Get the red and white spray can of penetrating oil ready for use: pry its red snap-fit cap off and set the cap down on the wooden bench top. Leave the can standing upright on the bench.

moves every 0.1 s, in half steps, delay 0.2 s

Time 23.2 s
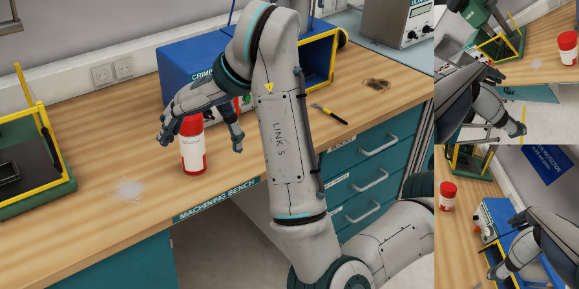C538 R543592508500600500407500536093t515490622i521603619m504605623r487605619l472601598e645571476 L489606388500600500593500464093t515510622i521397619m504395623r487394619l472398598e532628333

hold
R500504497498502501500
R500512493495502504500
R499520486492504509500
R499528481490508513500
R497540475485510516500
R493548470481510519500
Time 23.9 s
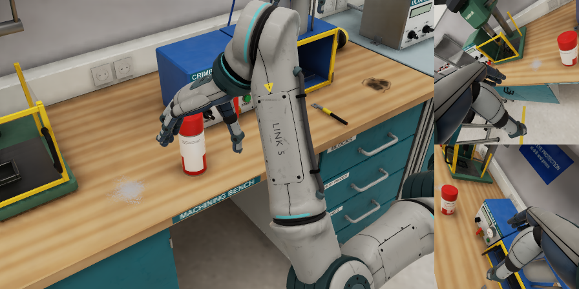C538 R543596505495600496408498538093t515490622i521603619m504605623r487605619l472601598e648570476 L489606388500600500593500464093t515510622i521397619m504395623r487394619l472398598e532628333

R490554470480512520500
R486554471478512521500
R484556472478512521500
R483558473478514521500
R481558474478514521500
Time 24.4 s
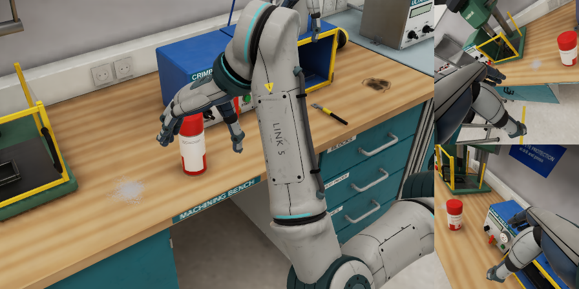C538 R539609497477595479413489549093t515490622i521603619m504605623r487605619l472602598e656568475 L489606388500600500593500464093t515510622i521397619m504395623r487394619l472398598e532628333

R479556475478512521500
R478556477479512523500
R477556479481512521500
R475556479480512520500
R472556479478512521500
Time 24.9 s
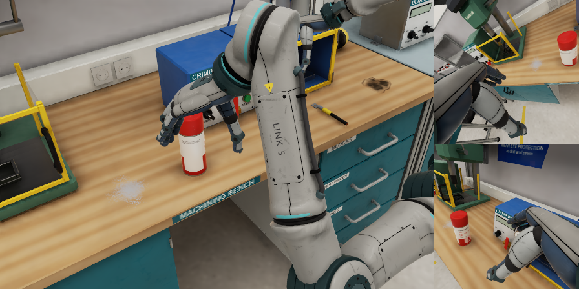C538 R532625489454581465424484563093t515490622i521603619m504605623r487605619l472602598e656569476 L489605388500600500593500464093t515510622i521397619m504395623r487394619l472398598e532628333

R469556478478514521500
R467554479478514521500
R467552479479512523500
R464552482479512523500
R461552481478514521500e441534518
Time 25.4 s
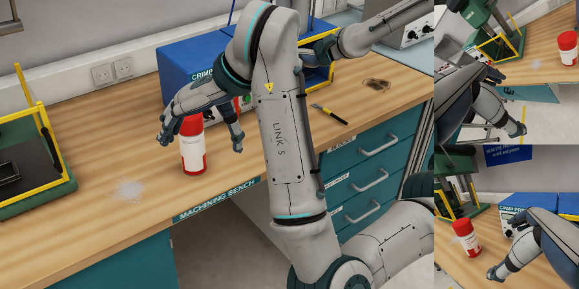C538 R523639483435563457435484574093t515490622i521603619m504605623r487605619l472602598e646573481 L489606388500600500593500464093t515510622i521397619m504395623r487394619l472398598e532628333

R460550480478514521500e438538514
R459548478481512521500
R455546479479512523500
R453544480478514521500
R451540481478514521500
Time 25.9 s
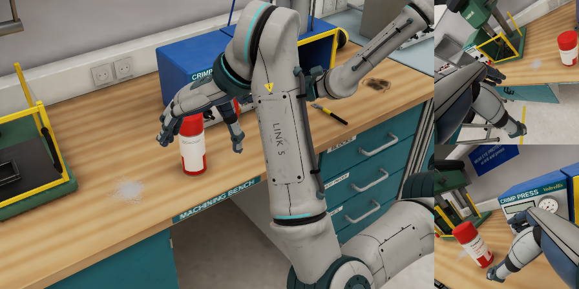C538 R513651478421542455446487583093t515490622i521603619m504605623r487605619l472602598e633582485 L489606388500600500593500464093t515510622i521397619m504395623r487394619l472398598e532628333

R449534478478512521500
R447532479478512521500
R450526482481512519500
R455520486485512516500
R464512489488508514500
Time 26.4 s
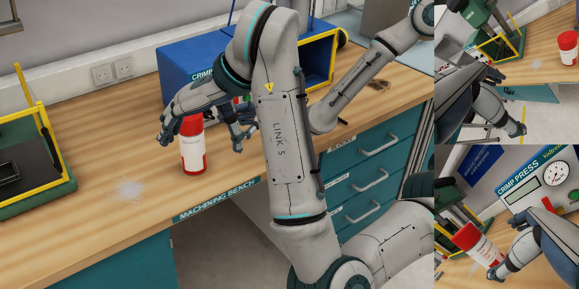C538 R499660473410517459458495590093t515490622i521603619m504605623r487605619l472602598e616599486 L489606388500600500593500464093t515510622i521397619m504395623r487394619l472398598e532628333

R476506491490506510500
R484502495495504506500
R493500498
hold
hold
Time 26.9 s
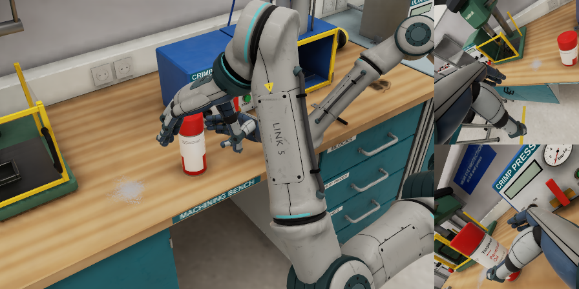C538 R491662471407505463463500593093t515490622i521603619m504605623r487605619l472602598e608609483 L489606388500600500593500464093t515510622i521397619m504395623r487394619l472398598e532628333

R497500500
R485502493e496514501
R473502487e491530504
R461502484e487542502
R454502482e483548497
R453504480e481552491
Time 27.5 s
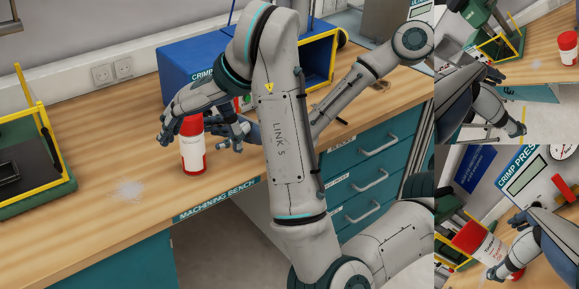C538 R487662469407505463463499593093t515490622i521603619m504605623r487605619l472602598e607612483 L489605388500600500593500464093t515510622i521397619m504395623r487394619l472398598e532628333

R455502479e484550489
R463502483e485542486
R472502489e487532485
R481502494e492522489
R488502494e496518495
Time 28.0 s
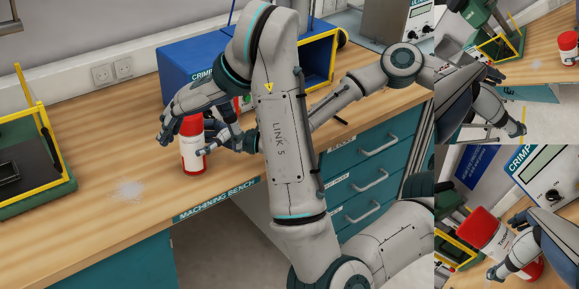C538 R475663464407505463463500593093t515490622i521603619m504605623r487605619l472602598e602627480 L489606388500600500593500464093t515510622i521397619m504395623r487394619l472398598e532628333

Re501510502
hold
hold
hold
Rt500505500i500496501m500495500r500495500l500497502
hold
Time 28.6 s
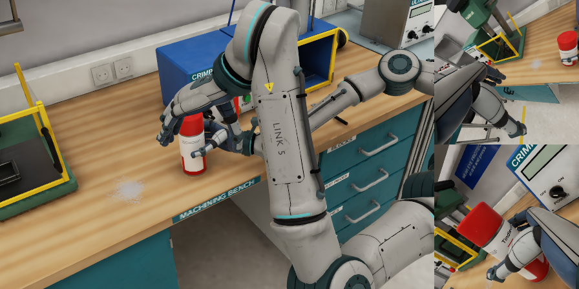C538 R474663463407505463463500593093t515490622i521603619m504605623r487605619l472602598e602629479 L489606388500600500593500464093t515510622i521397619m504395623r487394619l472398598e532628333

Rt500505500m500495500l500497502
Rt500504500m500495500r500496500l500497502
Rt500505500m500495500r500495500l500496502
Ri500497501m500495500
Rt500505500i500485503m500495500r500496500l501496502
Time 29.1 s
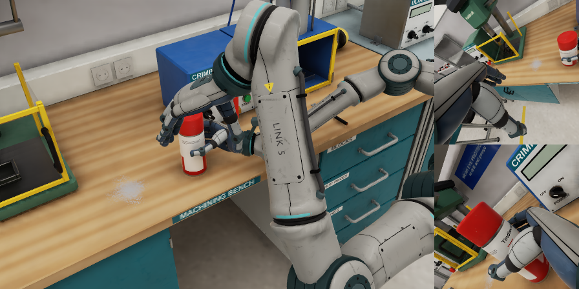C538 R474663463407505463463499593086t515497622i521599620m504597623r488598620l472596601e602629479 L489606388500600500593500464093t515510622i521397619m504395623r487394619l472398598e532628333

Rt500505500i500481503m500495500r500496500l501496502
Ri500486502m500495500r500496500l500496502
Rt500504500i500493500m500495500r500496500l500496502
Rt500503500i500497500m500495500r500496500l500496501
Rt500503500i500502500m500495500r500496500l500496501
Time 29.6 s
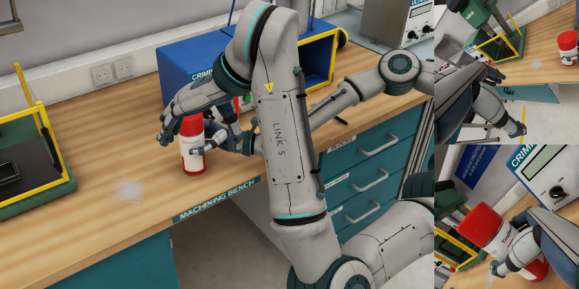C538 R474663463407505463463499593068t515503622i521582623m504591623r488592620l472591604e602629479 L489606388500600500593500464093t515510622i521397619m504395623r487394619l472398598e532628333

Rt500498500i500503500m500495500r500496500l500497501
Rt500498500m500495500r500496500l500501500
Rm500495500r500496500l500501500
Rm500495500r500496500l500498501
Rm500495500r500496500l500496501
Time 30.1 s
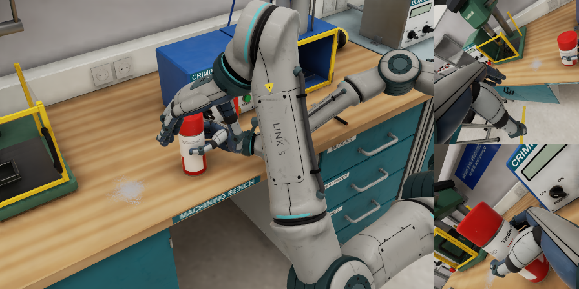C538 R474663463407505463463500593065t515503622i521584623m504583623r488586620l472587605e602629479 L489605388500600500593500464093t515510622i521397619m504395623r487394619l472398598e532628333

Rm500495500r500495500l500496501
Rm500495500r500495500l500496501
Rt500509500i500496500m500498499r500494500l500494501
Rt501524498i499488500m500495499
Rt502538493i499480498m500491497r500495499
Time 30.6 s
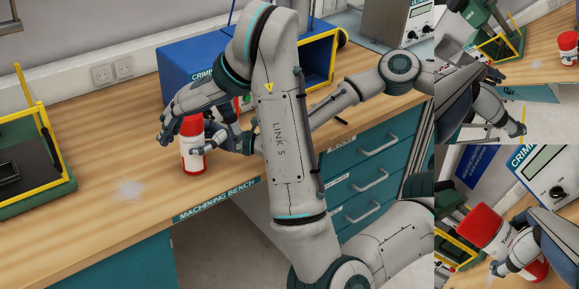C538 R474663463407505463463499593063t515503622i521584623m504577623r488579620l472582606e602629479 L489606388500600500593500464093t515510622i521397619m504395623r487394619l472398598e532628333

Rt502538491i499481498m500487497r500493499
Rt502541488i500477496m500482495r500492499l501491501
R500500500m500482496
hold
Rt500542487i500479497l501494501
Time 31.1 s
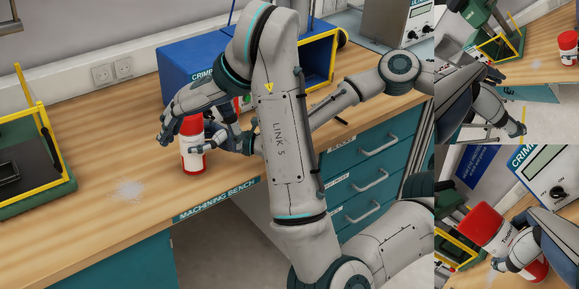C538 R474663463407505463463499593054t516508623i521578623m504577623r487578620l472578607e602629479 L489606388500600500593500464093t515510622i521397619m504395623r487394619l472398598e532628333

L498500501
L498500511500504500500
Rt499541487m501483495r501492499l501497500 L495500524500506500500
L493500538500510500500
L490500550500514500500
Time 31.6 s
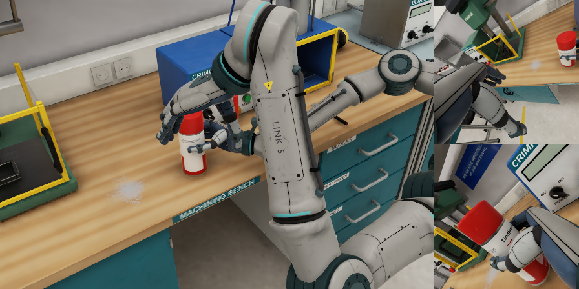C538 R474663463407505463463499593054t518509623i521579623m503577623r487578620l472577607e602629479 L489605390500600500593500462093t515510622i521397619m504395623r487394619l472398598e531628333

Rt497541487 L486502562500518500500
L485504573500520500500
L485504578501522502500
L487504580501522502500
L488508578503522500500
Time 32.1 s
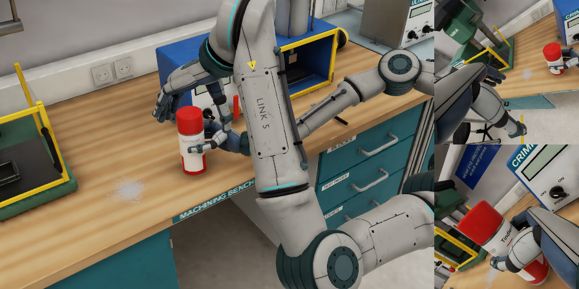C538 R474663463407505464463499593054t517509623i521579623m504577623r488578620l472578607e601629479 L485606408500600499585500447093t515510622i521397619m504395623r487394619l472398598e528622340

L487512580502522499500
Rt496541487r500493499l501497500 L485512578501522502500
L487514577501522502500
L487518577503522500500
L487520577502522499500e485498543
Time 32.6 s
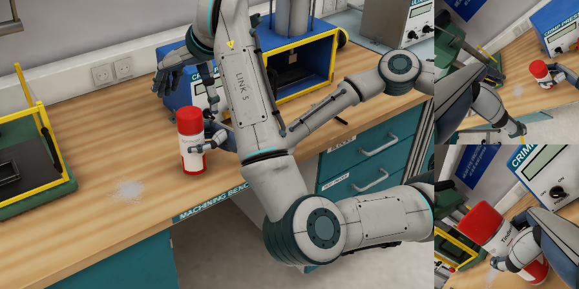C538 R474663463407505464463499593054t517509623i521579623m504577623r487578620l472578607e601629479 L482608427500600500573500432093t515510622i521397619m504395623r487394619l472398598e524617348

L489524576500522500500
L490530577501522502500
L492534573501520502500
Rt495541487r501492499l501498500 L491540569503520500500
L492548563502522499500
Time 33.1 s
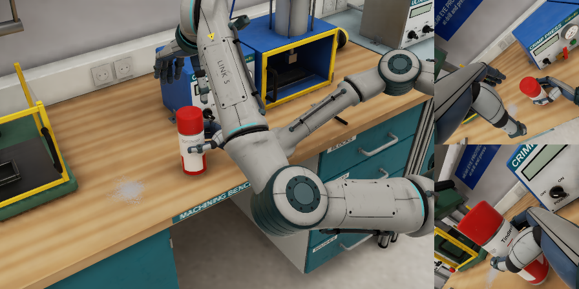C538 R474663463407505464463499593054t517509623i521579623m504577623r487578620l472578607e601629479 L478615447500600500558500418093t515510622i521397619m504395623r487394619l472398598e520615360

L492552556500522500500
L495552544501520502500
L497548530501514502500
L497540517501510502500
L500528510502508499500e495518504
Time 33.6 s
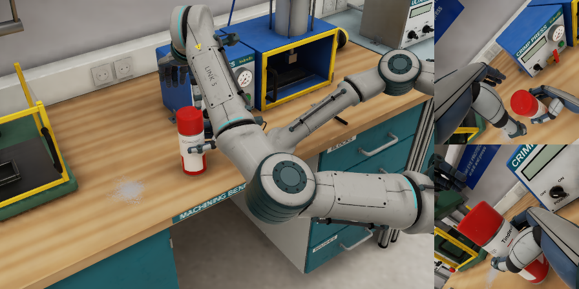C538 R474663463407505464463500593054t516509623i521579623m504577623r488578620l472579607e601629479 L477628462500600500541500409093t515510622i521397619m504395623r487394619l472398598e518617369

L500514503
L498506501500502500500
hold
hold
L500512500
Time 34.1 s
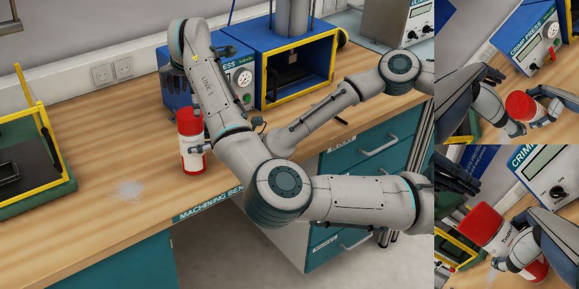C538 R474663463407505464463499593054t515509623i521579623m504577623r488579620l472579607e602629479 L476633464500600500537500407093t515510622i521397619m504395623r487394619l472398598e517620370

L500528500
L499542498
L500548497
L500546497
L499538498
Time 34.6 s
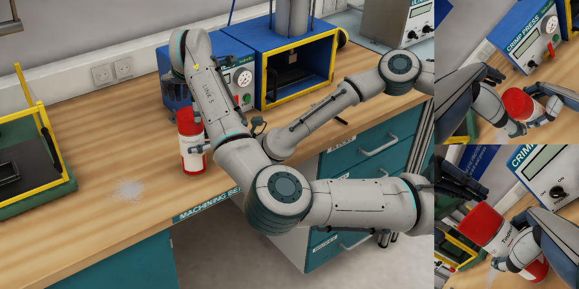C538 R474663463407505463463499593054t515509623i521579623m504577623r488579620l472579607e602629479 L476641464500600500537500407093t515510622i521397619m504395623r487394619l472398598e517623367

L500528500
L500518500
hold
hold
L500500500
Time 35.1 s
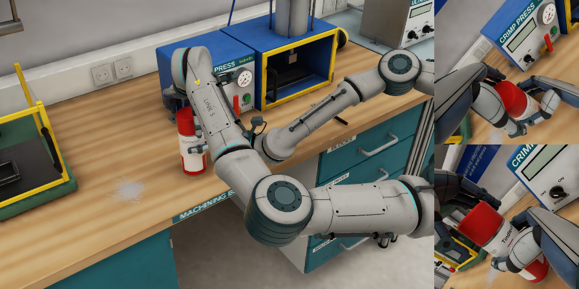C538 R474663463407505463463499593054t515509623i521579623m504577623r488579620l472579607e602629479 L476647463500600500537500407093t515510622i521397619m504395623r487394619l472398598e517625365

hold
Lt500495500i500504501m500505500r500505500l500503502
hold
Lm500505500r500505500l500503502
Lt500496500m500505500r500504500l500503502
Lt500495500m500505500r500505500l500504502
Li500503501m500505500
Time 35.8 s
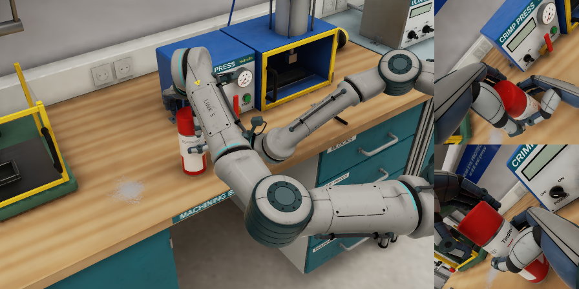C538 R474663463407505463463499593054t515509623i521579623m504577623r488579620l472579607e601629479 L476647463500600500537500407089t515504622i521401620m504401623r488401620l472402600e517625365

Lt500495500i500515503m500505500r500504500l500504502
Lt500495500i500519503m500505500r500504500l500504502
Li500514502m500505500r500504500l500504502
Lt500496500i500507500m500505500r500504500l500504502
Rt496540487r501492499l500497500 Lt500497500i500499500m500505500r500504500l500504501
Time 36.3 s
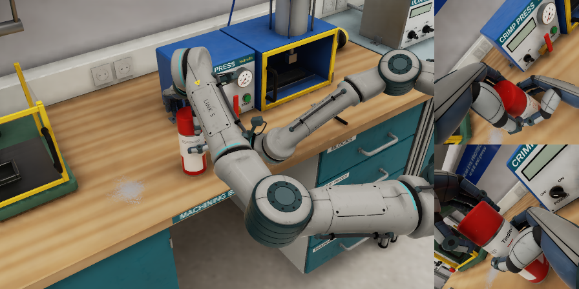C538 R474663463407505463463499593054t515509623i521579623m504577623r488579620l472579607e601629479 L476647463500600500537500407071t515498622i521415623m504408623r488407620l472408603e517625365

Lt500497500i500498500m500505500r500504500l500504501
Lt500496500m500505500r500504500
Lt500499500m500505500r500504500l500499500
Lt500501500m500505500r500504500
Lt500498500m499500500r500507500l500502501
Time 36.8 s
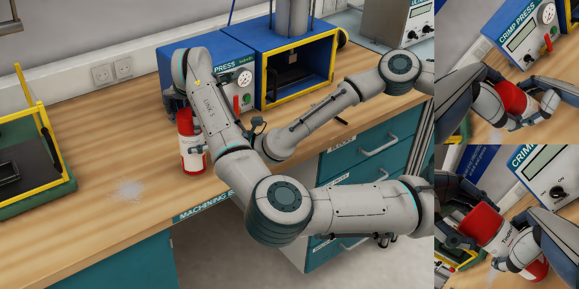C538 R474663463407505464463499593054t515509623i521579623m504577623r488579620l472580607e601629479 L476647463500600500537500407064t515494622i521415623m504415623r488413620l472413605e517625365

Lt500482498i499508500m500503499l500507502
Lt502467495i499516500m500507499
Lt503459490i499522499m501512498
Lt503461490
Lt503460489i499522498m501513498r500502500l500502500
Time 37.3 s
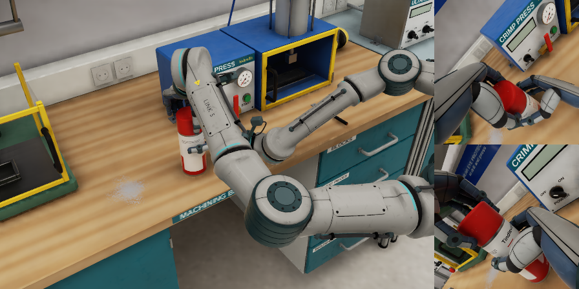C538 R474663463407505464463499593054t514509623i521579623m504577623r488579620l472580607e602629479 L476647463500600500537500407059t515491622i521417623m504417623r488420620l472418606e517625365

hold
Lt503460488
Lm500514498
L500500500504500502500
L500498500507500502500
L500498500507500502500
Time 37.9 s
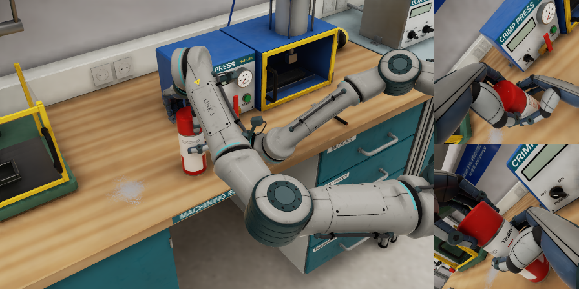C538 R474663463407505464463499593054t514509623i521579623m504577623r488579620l472580607e602629479 L476647463500600499537499407058t515490623i521417623m504416623r488422620l472420606e517625365

L500500500507500502500
L500500500507500502500
Rt498540487r500492499l499497501 L500498500506500501500
L500498500506500501500
L500498500507500502500
